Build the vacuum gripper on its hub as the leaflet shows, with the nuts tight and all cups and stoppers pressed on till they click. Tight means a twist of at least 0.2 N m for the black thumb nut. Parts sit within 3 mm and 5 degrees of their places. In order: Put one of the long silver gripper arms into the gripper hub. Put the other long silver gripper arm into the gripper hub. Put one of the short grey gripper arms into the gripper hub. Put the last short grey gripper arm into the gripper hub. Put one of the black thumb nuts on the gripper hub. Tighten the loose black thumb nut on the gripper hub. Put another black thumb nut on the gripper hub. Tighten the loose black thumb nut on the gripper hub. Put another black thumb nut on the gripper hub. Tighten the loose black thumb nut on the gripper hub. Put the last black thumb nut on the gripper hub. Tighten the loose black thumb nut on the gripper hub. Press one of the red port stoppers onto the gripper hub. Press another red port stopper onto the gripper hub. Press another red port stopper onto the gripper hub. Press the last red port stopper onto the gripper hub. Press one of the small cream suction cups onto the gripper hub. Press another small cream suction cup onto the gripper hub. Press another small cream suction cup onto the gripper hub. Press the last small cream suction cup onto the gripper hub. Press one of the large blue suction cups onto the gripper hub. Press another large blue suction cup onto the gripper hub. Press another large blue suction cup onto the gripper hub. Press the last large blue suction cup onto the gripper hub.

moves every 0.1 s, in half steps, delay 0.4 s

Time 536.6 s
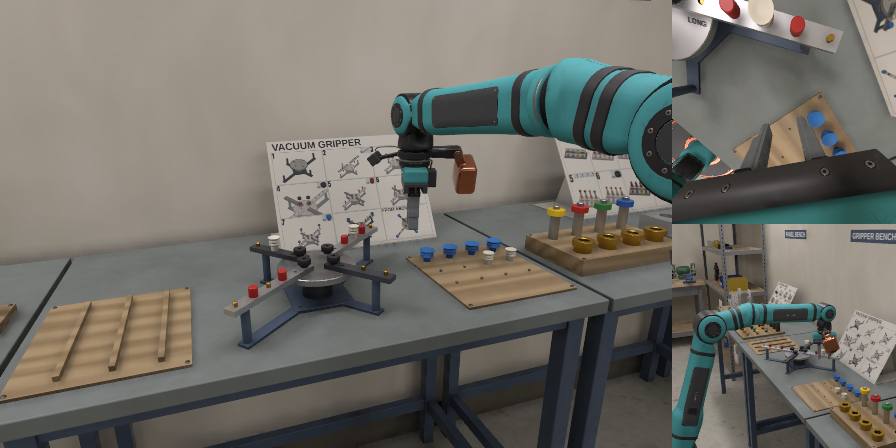C518 R544577484499600499511501599035

R613550513500522498500
R584556509500520498500
R550554505500516498500
R524544502502510498500
R508528499
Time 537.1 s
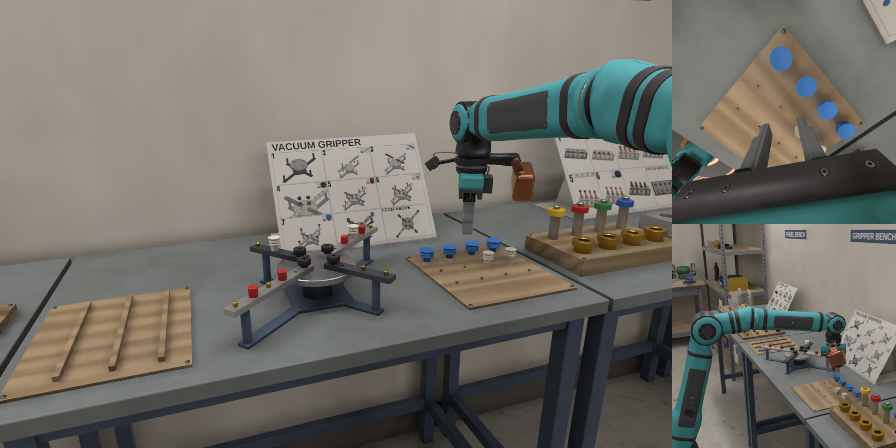C518 R572582488499600499525501597035

hold
hold
hold
hold
hold
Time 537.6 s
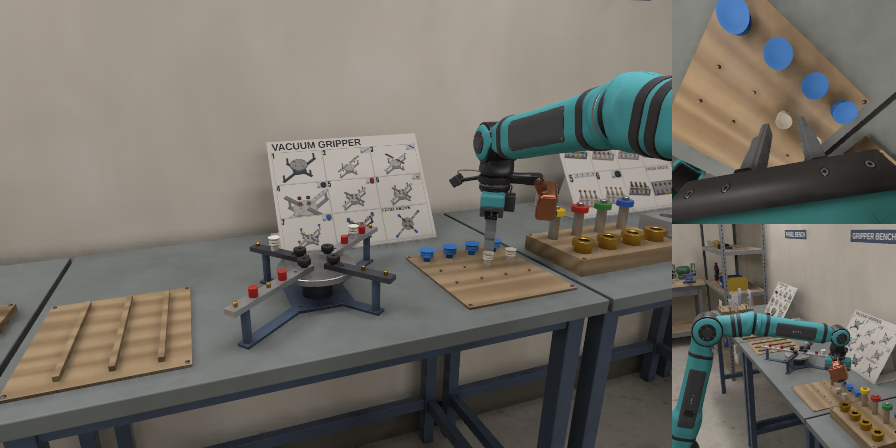C518 R586593491500600500536500593035

hold
R496498498
hold
R496498498
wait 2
R498510498500502500500
R498522498
